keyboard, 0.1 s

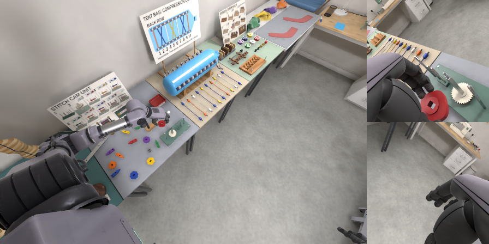R 509 588 -156, 0 100 0, 71 0 71, 96, tips 15 -12 123, 26 105 124, 5 106 125, -16 106 122, -40 102 103. L -137 758 398, 0 100 0, -93 -1 -36, 43, tips 15 -17 124, 23 -76 125, 5 -74 125, -12 -42 56, -28 -39 51. Base. Head 45 62. Camera 899, 0 88 47, 100 0 0

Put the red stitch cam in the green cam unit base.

L> d12 r3 s3 e1 x14
